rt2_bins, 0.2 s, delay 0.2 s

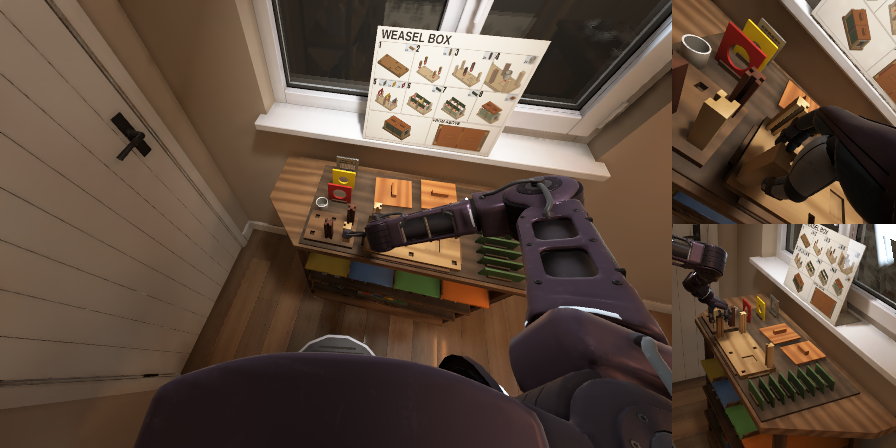R 465 -93 108, 1 -1 -100, 98 -21 1, 35, tips 13 15 104, 20 63 106, 5 63 106, -8 34 52, -18 32 48. Base. Head 3 58. Camera 120 2 722, 52 3 -85, 5 -100 0

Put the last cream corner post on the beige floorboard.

0 133 146 137 128 129 130 148 128 128 128 128 128 128 128 128 128 128 128 129 128 128 129 128 128 128 128 128
